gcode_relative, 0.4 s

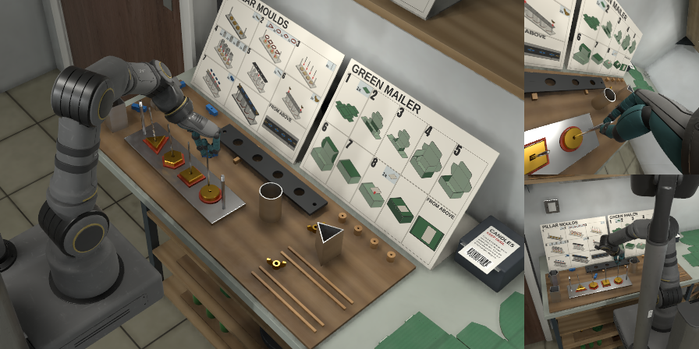R 425 69 162, 0 -2 -100, 50 -87 2, 0, tips 13 30 104, 14 45 105, 6 37 61. Base. Camera -308 -939 1349, 47 53 -71, 75 -66 1

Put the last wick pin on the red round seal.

G91 G1 X0.1 Y-0.8 Z-7.8
